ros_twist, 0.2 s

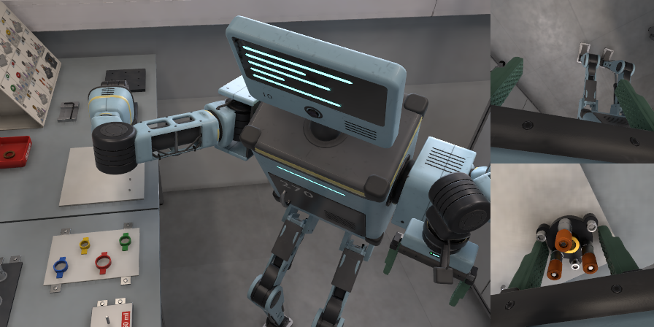R 154 -614 19, -1 0 -100, -92 -39 1, 60. L 319 292 244, 0 0 -100, 0 -100 0, 110. Base. Camera 909 260 951, -65 -38 -66, -53 85 3

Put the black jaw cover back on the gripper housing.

right_twist: {linear: {x: 0.001, y: 0.000, z: -0.002}, angular: {x: 0.00, y: 0.00, z: 0.00}}
right_gripper: {position: 0.060}
left_twist: {linear: {x: 0.000, y: 0.000, z: 0.000}, angular: {x: 0.00, y: 0.00, z: 0.00}}
left_gripper: {position: 0.110}
cmd_vel: {linear: {x: 0.000, y: 0.000}, angular: {z: 0.00}}
